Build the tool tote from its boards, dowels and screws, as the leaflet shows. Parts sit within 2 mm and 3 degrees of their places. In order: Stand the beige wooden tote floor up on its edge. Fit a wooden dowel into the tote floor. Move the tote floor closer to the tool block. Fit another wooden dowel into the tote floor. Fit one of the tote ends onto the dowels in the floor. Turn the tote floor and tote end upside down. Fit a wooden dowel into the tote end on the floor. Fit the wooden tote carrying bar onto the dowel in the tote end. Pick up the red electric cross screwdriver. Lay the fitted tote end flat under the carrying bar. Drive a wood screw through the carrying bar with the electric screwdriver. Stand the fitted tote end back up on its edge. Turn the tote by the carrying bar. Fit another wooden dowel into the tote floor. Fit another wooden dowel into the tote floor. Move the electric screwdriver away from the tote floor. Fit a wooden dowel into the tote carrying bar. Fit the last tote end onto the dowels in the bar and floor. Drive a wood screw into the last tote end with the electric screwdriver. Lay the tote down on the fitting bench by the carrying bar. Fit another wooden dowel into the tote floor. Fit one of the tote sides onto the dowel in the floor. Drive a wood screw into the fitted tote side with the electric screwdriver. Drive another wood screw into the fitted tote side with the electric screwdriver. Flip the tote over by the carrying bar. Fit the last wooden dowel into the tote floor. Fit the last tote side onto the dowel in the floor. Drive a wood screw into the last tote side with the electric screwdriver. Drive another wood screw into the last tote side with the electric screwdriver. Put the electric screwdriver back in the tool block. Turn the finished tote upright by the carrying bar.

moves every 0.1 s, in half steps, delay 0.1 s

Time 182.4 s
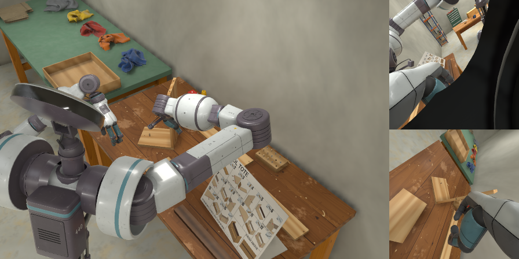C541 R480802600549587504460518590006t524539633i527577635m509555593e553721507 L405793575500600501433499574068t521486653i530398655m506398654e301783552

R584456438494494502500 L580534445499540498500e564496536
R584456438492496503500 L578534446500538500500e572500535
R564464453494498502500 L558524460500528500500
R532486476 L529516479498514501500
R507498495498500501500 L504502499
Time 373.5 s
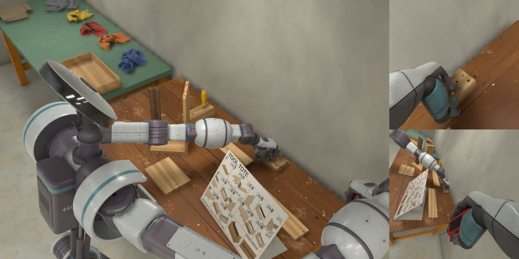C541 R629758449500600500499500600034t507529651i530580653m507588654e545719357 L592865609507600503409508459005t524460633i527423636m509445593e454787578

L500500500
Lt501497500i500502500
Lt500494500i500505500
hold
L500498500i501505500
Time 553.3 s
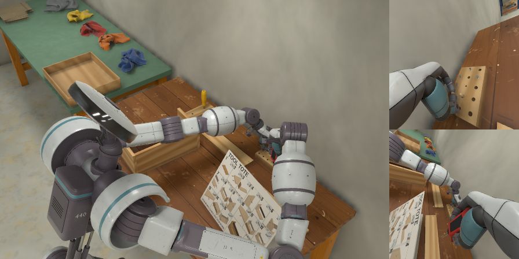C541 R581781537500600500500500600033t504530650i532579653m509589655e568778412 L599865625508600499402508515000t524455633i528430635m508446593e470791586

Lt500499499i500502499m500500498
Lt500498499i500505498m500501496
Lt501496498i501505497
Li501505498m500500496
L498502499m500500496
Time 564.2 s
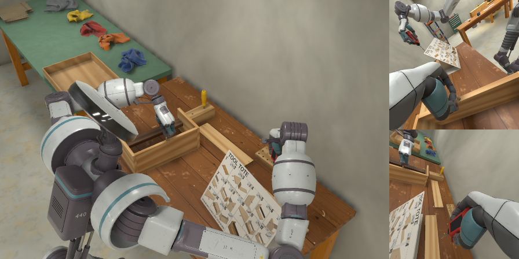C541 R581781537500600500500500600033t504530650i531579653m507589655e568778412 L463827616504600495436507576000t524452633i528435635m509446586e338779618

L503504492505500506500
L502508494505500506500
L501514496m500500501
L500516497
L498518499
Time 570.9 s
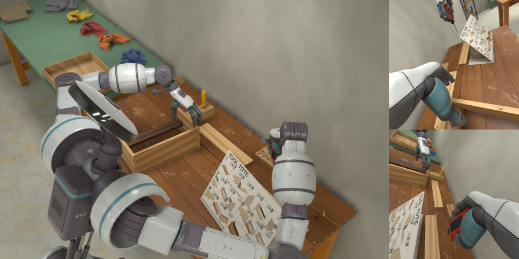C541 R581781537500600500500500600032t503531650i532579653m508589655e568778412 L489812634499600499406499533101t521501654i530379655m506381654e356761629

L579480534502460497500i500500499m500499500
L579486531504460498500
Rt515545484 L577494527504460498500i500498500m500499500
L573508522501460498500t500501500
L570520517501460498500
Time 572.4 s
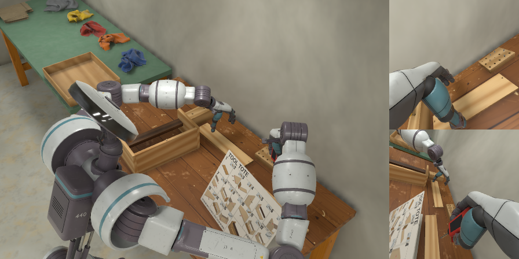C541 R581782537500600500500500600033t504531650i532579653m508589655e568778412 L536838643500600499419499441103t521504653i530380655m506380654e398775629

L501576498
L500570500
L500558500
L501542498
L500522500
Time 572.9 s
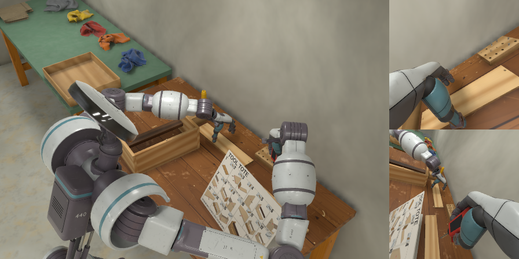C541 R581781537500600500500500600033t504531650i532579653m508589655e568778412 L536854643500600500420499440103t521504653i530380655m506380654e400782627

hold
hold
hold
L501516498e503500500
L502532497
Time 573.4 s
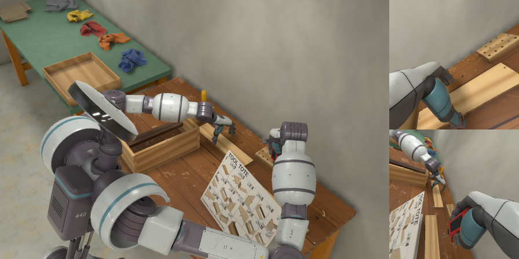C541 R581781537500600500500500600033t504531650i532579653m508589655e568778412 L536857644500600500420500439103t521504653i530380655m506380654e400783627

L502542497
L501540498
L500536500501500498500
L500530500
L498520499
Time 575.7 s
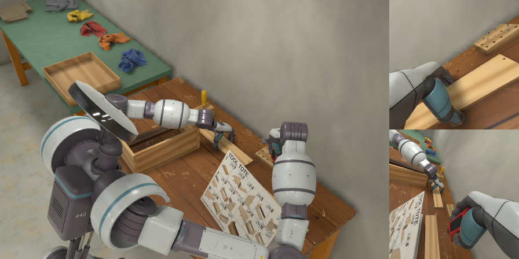C541 R581781537500600500500500600033t504530650i532579653m508589655e568778412 L537868643500600500420500439085t521494653i530389655m506388654e402788625

Lt500499500
Lt501481500i500512500m500507500
Lt502462495i500526498m500513499
Lt504446488i500536496m500519498
Li499534496m500517498
Lt505446487i499536495m500519497
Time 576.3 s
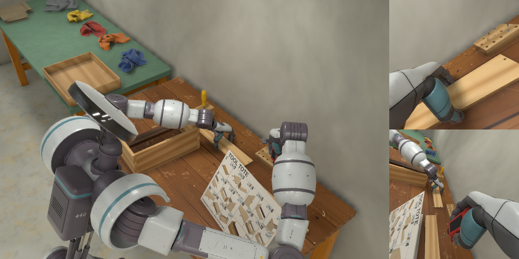C541 R581781537500600500500500600033t504530650i532579653m508589655e568778412 L537868643500600500420500439078t521490653i530391655m506390654e402788625

hold
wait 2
Le500492503
Le504474508
L500502500e509458514
Le512448517
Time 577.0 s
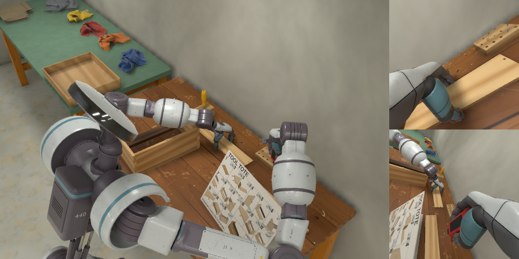C541 R581781537500600500500500600033t504530650i532579653m508589655e568778412 L537868643500600500420500440078t521489653i530391655m506390654e402786626

Le514446515
Le516446512
Rt514545484 Le518448509
Le521448508
L501500498e522446507
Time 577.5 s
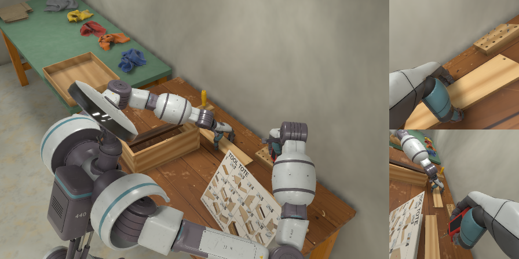C541 R581781537500600500500500600033t504530650i532579653m508589655e568778412 L537868643500600500420500440078t521489653i530391654m506390654e407772629

Le524448505
Le525446503
Le529446501
Le528448499
Le532448497
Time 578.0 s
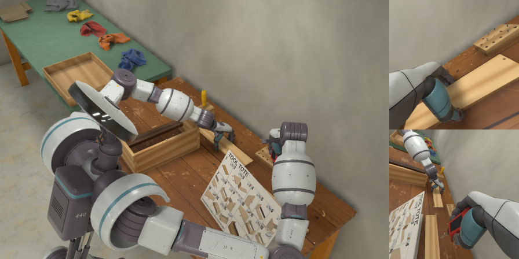C541 R581781537500600500500500600033t504530650i532579653m508589655e568778412 L537868643500600500420500440078t521489653i530391654m506390654e413758630

Le528458496
hold
hold
hold
L502486501e488504503
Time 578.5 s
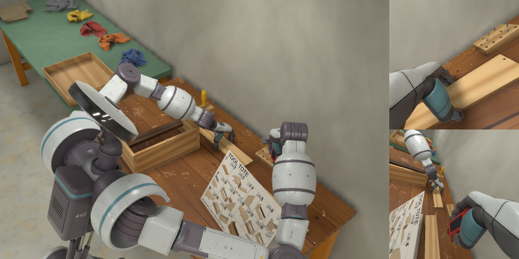C541 R581781537500600500500500600033t504530650i532579653m508589655e568778412 L537868643500600500420500440078t521489653i530391654m506390654e418750630

L500472503498500499500e478508506
L500456503
L500442500
L503422492
L507406488500496500500e488450503
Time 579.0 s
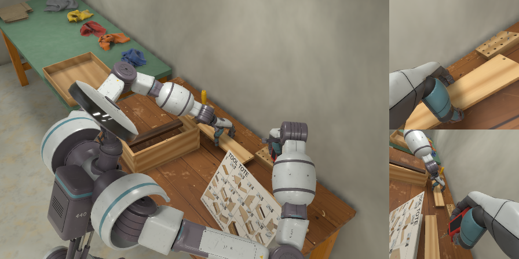C541 R581781537500600500500500600033t504530650i532579653m508589655e568778412 L537859643500600499420500440078t521489653i530391654m506390654e414749631

L512396477500490500500e497444500
L521394465500486500500e508442496
L527394457500484500500e515446494
L529394454500484500500e523444489
L526396452499484502500e524444488
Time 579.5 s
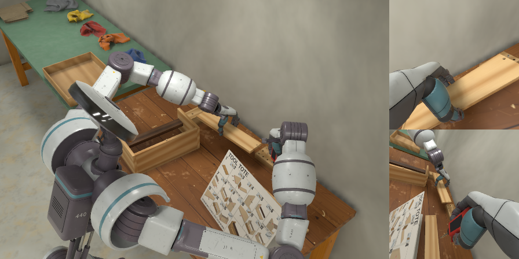C541 R581781537500600500500500600033t504530650i532579653m508589655e568778412 L542833636501600500427501432078t521489653i530391654m506390654e413736631

L523394452499482502500e525444486
L511396451499478502500e520448487
L496396452500472500500e510444487
L472406457500466500500e500444490
L451420461500462500500e489452492
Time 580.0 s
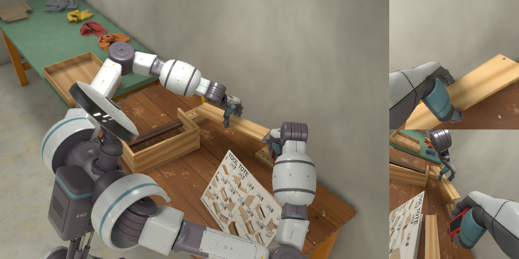C541 R581781537499600500500500600033t504530650i532579653m508589655e568779412 L544807624502600500442501418078t521489653i530391654m506390654e417722628

L431444469499460502500e475462497
L423452476499460502500e472464497
L417462478498460503500e468472499
L415462480499460502500e468476499
L413472480500460503500e467480501
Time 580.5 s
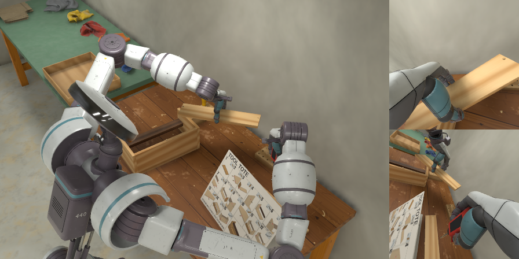C541 R581781537500600500500500600033t504530650i532579653m508589655e568778412 L526793617502600500474500404078t521489653i530391654m505390654e410712627

L411476486500460503500e464484501
L406488490498460503500e463484500
L398504499498460503500e454488501
L395516507499462502500e449494502
L392530512498462503500e442510507
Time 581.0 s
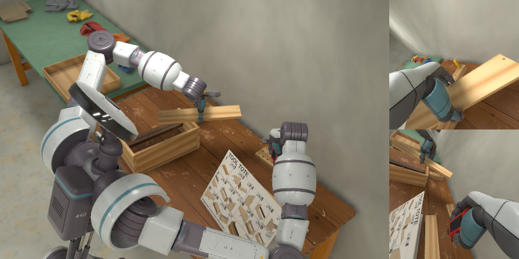C541 R581781537500600500500500600033t504530650i532579653m508589655e568778412 L502790615503600500508500400078t521489653i530391654m505390654e399708627

L392540517498464503500e434524511
L395546521499466502500e433532510
L395550524500468503500e431536509
L399548522500468503500e430538508
L407544518499470502500e435540504
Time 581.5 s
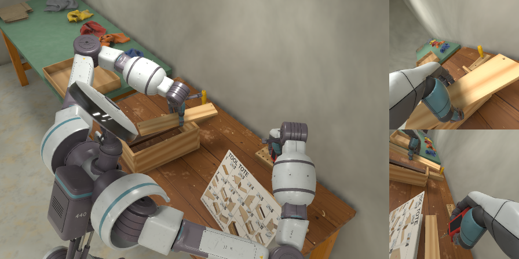C541 R581781537500600500500500600033t504530650i532579653m508589655e568778412 L475801620502600500537500407078t521489653i530391654m505390654e382714630

L421540516499476502500e440546503
L442536512500482503500e458538503
L461536509500488503500e476526502
L476538505500492500500e493514500
L483546502499494502500
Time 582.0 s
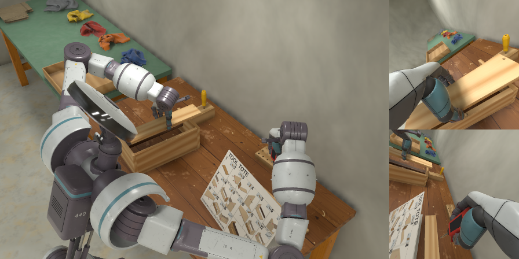C541 R581781537500600500500500600033t504530650i532579653m508589655e568778412 L460811623502600500553499415078t521489653i530391654m505390654e368724631

L492542501t504447486
L497544500
L500542500
L500534500
L498518499
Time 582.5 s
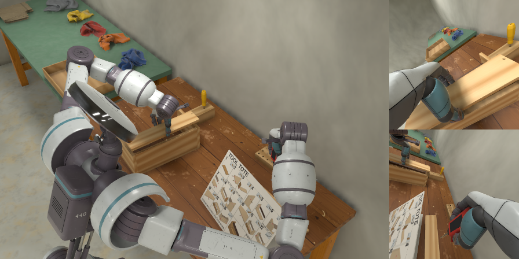C541 R581781537500600500500500600033t504530650i532579653m508589655e568778412 L458822624501600500554499416078t521489653i530391654m505390654e370728632

L498506499
hold
hold
L500506497500502503500
L499512494e514498501
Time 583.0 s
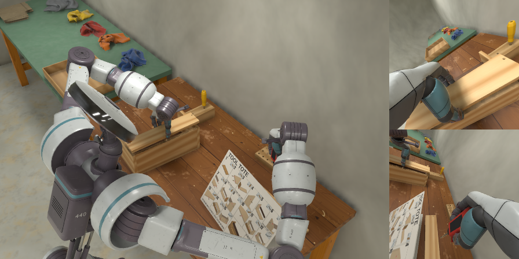C541 R581781537500600500500500600033t504530650i532579653m508589655e568778412 L458824624501600500554499416078t521489653i530391654m505390654e370730632

L499510494e509496502
L500502497
hold
L500494500500500500500
hold
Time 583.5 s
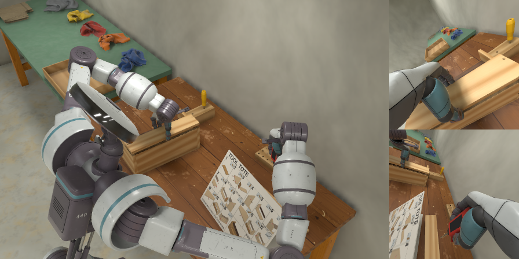C541 R581781537500600500500500600033t504530650i532579653m508589655e569779412 L458826623500600500554500416078t521489653i530391654m505390654e372730632

hold
hold
L500500497
hold
hold
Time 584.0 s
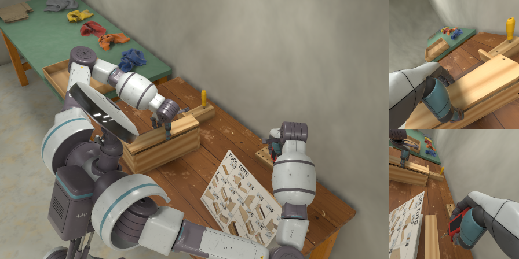C541 R581781537500600500500500600033t504530650i532579653m508589655e569779412 L458826622500600500554500416078t521489653i530391654m505390654e372730632

hold
L500504503499500502500
L502510504
L500514503
L500512500
L500512500
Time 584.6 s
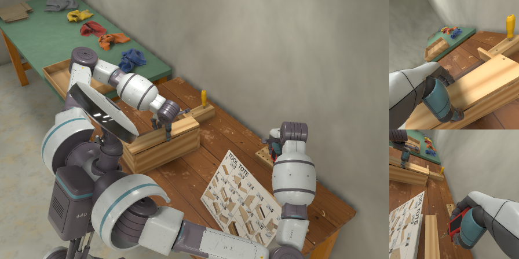C541 R581782537500600500500500600033t504530650i532579653m508589655e569779412 L458829623499600499554500416078t521489653i530391654m505390654e373730632

L499512502
L497514500
L497516500
hold
L499512502
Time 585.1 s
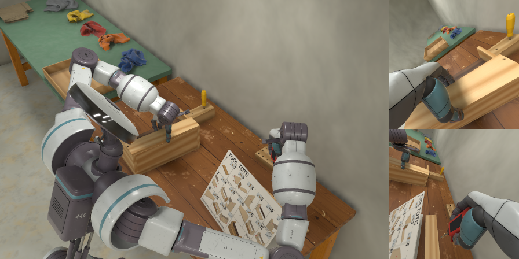C541 R581781537500600500500500600033t504530650i532579653m508589655e569779412 L458830623500600499554500416078t521489653i530391654m505391654e373731632

hold
hold
L497508500500498500500
L497502500
L497502500499498502500
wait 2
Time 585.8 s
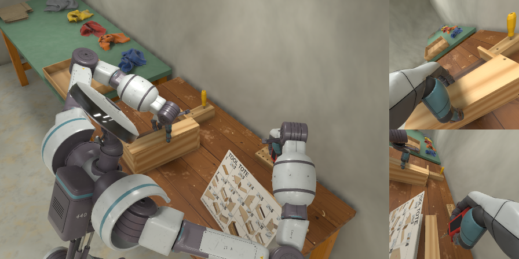C541 R581782537500600500500500600033t504530650i532579653m508589655e569779412 L458830623499600499554500416078t521489653i530391654m506391654e373732632

hold
L497506500
L497510500
L497514500
L497518500e507502500
L497522500e510504500
L497526500e506504502
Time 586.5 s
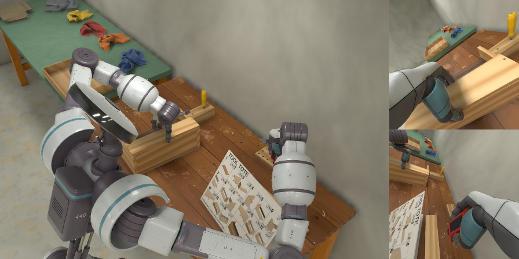C541 R581781537500600500500500600033t504530650i532579653m508589655e568779412 L458830623499600499555500416078t521489653i530391654m506390654e374732632

L497526500
hold
hold
hold
L497514500
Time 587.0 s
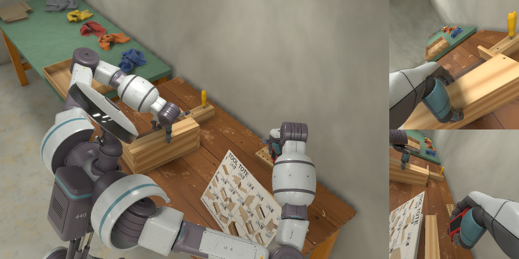C541 R581781537500600500500500600033t504530650i532579653m508589655e568779412 L458831623499600500555500416078t520489653i529391654m505391654e374731633

L499508502
L499502502
L499498502t503459493i500527498m500514499
Lt501486499i500509500m500505500
Lt500501500i500499500m500499500
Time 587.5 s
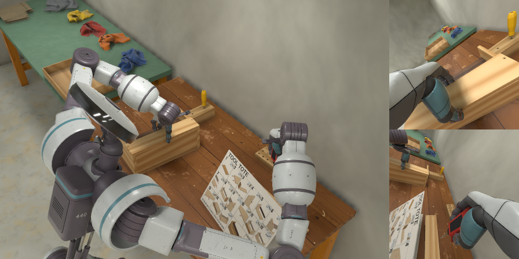C541 R581782537500600500500500600033t504530650i532579653m508589655e568779412 L458831623499600499555500416078t521490653i530391654m505391654e374731632

hold
Li500499500m500499500
Lt500499500i500499500m500499500
Lt500501500i500497500m500497500
Lt501504500i500493500m500493500
L498500499t501509499i500491500m500491500
Lt501511500i500490500m500489500
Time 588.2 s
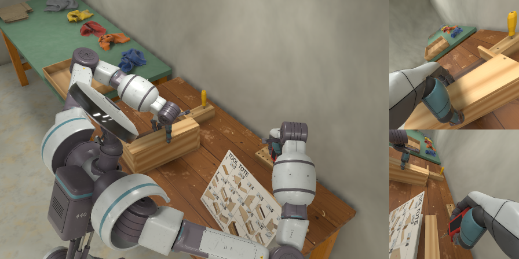C541 R581781537500600500500500600033t504530650i532579653m508589655e568779412 L458831623499600499555500416087t521494653i530387654m505386654e374731632

Li500492500m500491500
Li500496500m500495500
Lt500500501m501499500
L500500500t500499500i500502500m501502500
Lt500499500i500503500
Li500503500m500503500
Li500502500m500503500
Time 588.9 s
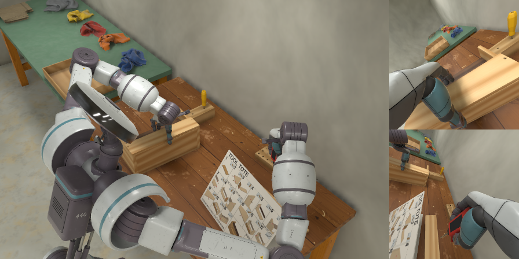C541 R581781537500600500500500600033t504530650i532579653m508589655e568779412 L458831623499600499555500416106t521504653i530379655m506377654e374731632

R500498503 L500496500i500502500m500503500
R502502517500498500500 L500482500
R504506538502494501500 L500462500
R510512564502490504500 L500442503500508500500e476474495
R515516588501488506500 L501434506500516500500e469472492
R517520602501488506500 L503450510500526500500e460482493
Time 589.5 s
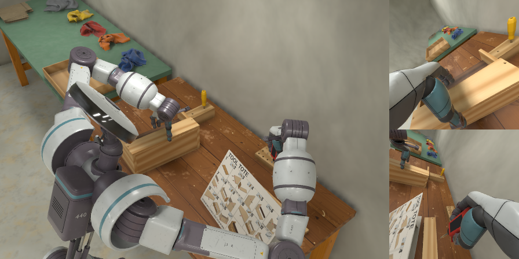C541 R582783544498600501496499600033t504530650i532579653m508589655e569780419 L458824623499600499553500415103t521504653i530381655m506380654e371729632

R517522608504486505500 L503478512498534499500e459496492
R518524610504486505500 L503494512498538499500e456502492
R519524611504486505500 L502494514501540498500e453502490
R521522610503488502500 L503490512501540498500e447514491
R520524607503490502500 L503490512501540498500e442534492
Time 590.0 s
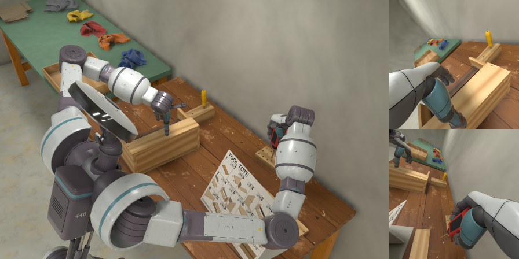C541 R587789571491600502484497599033t504530650i532579653m508589655e569781447 L459817626499600499527499404103t521504653i530381655m506380654e361727630

R522520608503492500500 L502490514500540497500
R520532607503492500500 L499496514498540499500
R522530608502494497500 L504492515500538497500
R526530606502496494500 L505490514500538497500
R529534601501500488500 L503492512500540497500
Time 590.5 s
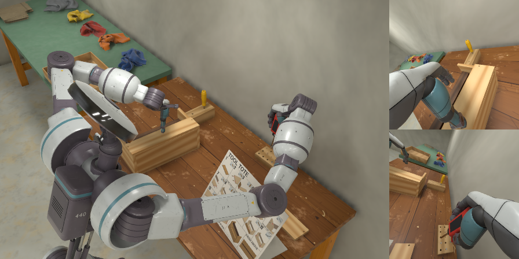C541 R592796599488599502476495597033t504530650i532579653m508589655e562776477 L460814630498600499492499400103t521504653i530381655m506380654e348732627

R531540590500506483500 L502492514500540497500
R527544567499512482500 L502492514500540497500
R522546544499512482500 L502492514500538497500
R516548522501510486500 L503492512500538497500
R508546509 L504492511500540497500
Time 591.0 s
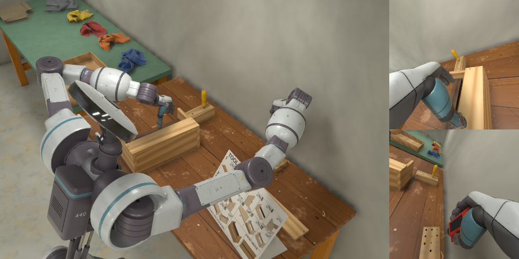C541 R599809620500600501481499598033t504530650i532579653m508589655e552770499 L461812634499600500455499411103t521504653i530381655m506380654e334737621

R504546501 L504490511500540497500
R502544501e498518496 L502490514500538497500
R500540500e498514496 L504492515498538499500
R500532500e498512499 L504492515498540499500
R500518500 L504492515500540497500
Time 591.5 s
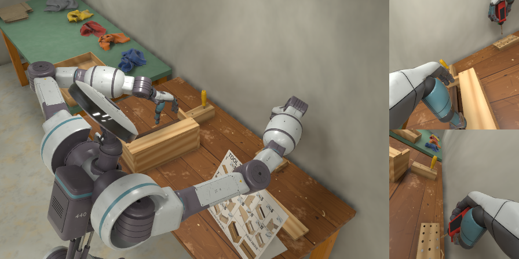C541 R600819621502600502482499598033t504530650i532579653m508589655e551774498 L462810636499600500429499429103t521504653i530381655m506380654e328740618

L503492512500538497500
L503492512498538499500
R498496499 L502492514498538499500
L502492514498540499500
L504492515498540499500
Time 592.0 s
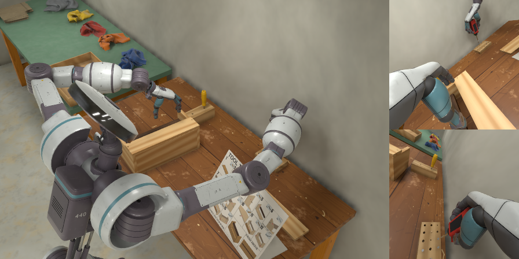C541 R600822621502600502482499598033t504530650i532579653m508589655e551775498 L463808640499600500409499458103t521504653i530381655m506380654e326741617

Rt514545484i497475489 L502490517498538499500
L499490519500538500500
L489490524500538500500
L480490530500540500500
L469488542498540499500
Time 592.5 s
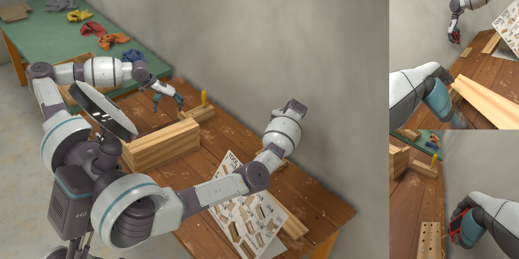C541 R600822620502600502482499598033t503530650i529579653m508589655e551775498 L463806644499600500400499492103t521504653i530381655m506380654e327740618

L460484550498540499500
L449484559500538500500
L440484565500538500500
L433482570499538502500e510492507
L431482573500540503500e519488511
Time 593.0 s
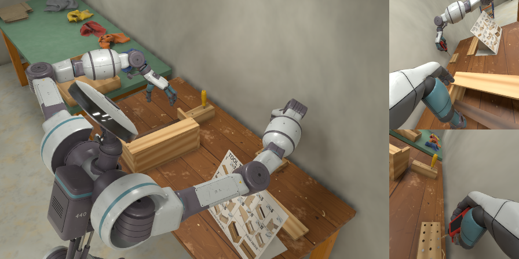C541 R600822621502600502482499598033t503530650i529579653m507589655e551775498 L453802658501600499404501526103t521504653i530381655m506380654e327741618

L431482573500540503500e526484515
L432484572500538503500e532486517
L436482570500536503500e535484516
L442484562500532503500
L454488545499524504500
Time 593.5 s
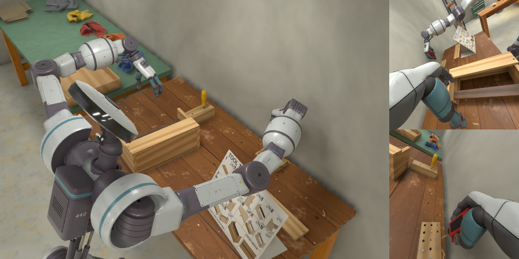C541 R600822621502600502482499598033t503530650i529579653m507589655e551775498 L436797676502600499418502557103t521504653i530381655m506380654e333738621

L470494530501516506500
L485498514502508504500
L495498504500504503500
hold
hold
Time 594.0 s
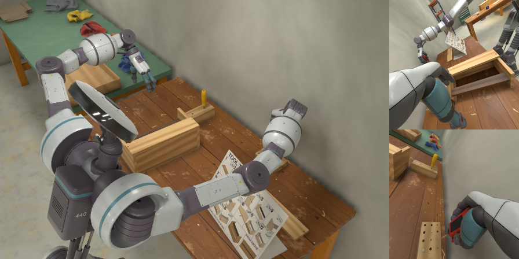C541 R600822620502600502482499598033t503530650i529579653m507589655e551775498 L429795683501600499426502568103t521504653i530381655m506380654e338737623

hold
hold
L499500502
R500498500
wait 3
R494504501
R493510500
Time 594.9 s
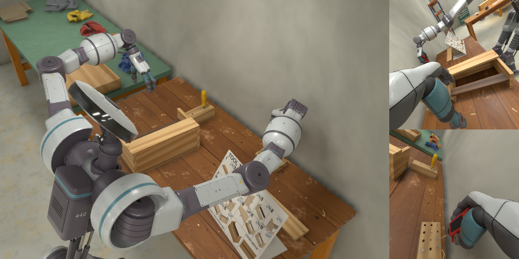C541 R600822621502600502482499598033t503530650i529579653m507589655e551775498 L429795683500600499427501568103t521504653i530381655m506380654e338736623

R493516500
R496512499
R497510500
R499510502
R500510503
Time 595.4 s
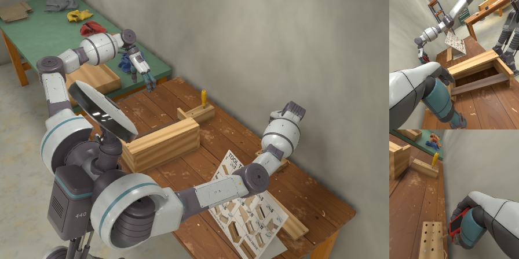C541 R599826621502600502482499598033t503530650i529579653m507589655e551777498 L429795683500600499427501568103t521504653i530381655m506380654e338736623

R500508500
hold
R500506500
hold
hold
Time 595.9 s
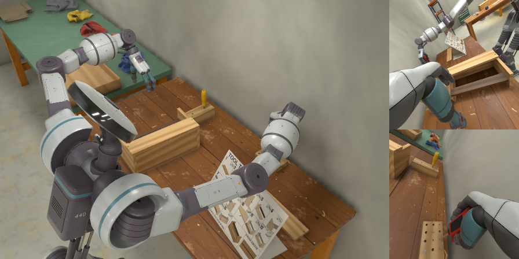C541 R599827621502600502482499598033t502531650i529579653m508589655e550777498 L429795683500600499426501568103t521504653i530381655m506380654e338736623

hold
hold
R501488498
R501474498
R502460501
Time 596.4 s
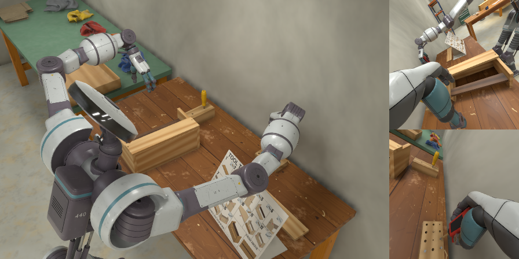C541 R599827621502600501482499598033t502530650i529579653m508589655e550777498 L429795683500600499426501568103t521504653i530381655m506380654e338736623

R499456502
R499456502
R500460500
R500476500
hold
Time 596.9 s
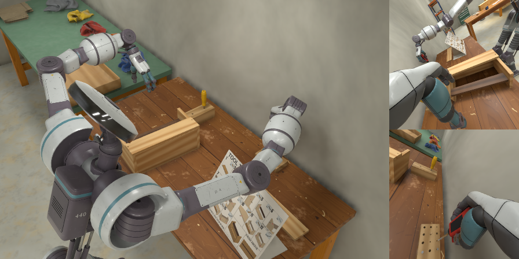C541 R599817621502600502482499598033t502530650i529579653m507589655e551774498 L429795683500600499426501568103t521504653i530381655m506380654e338736623

R500498500
hold
hold
hold
Re508490493
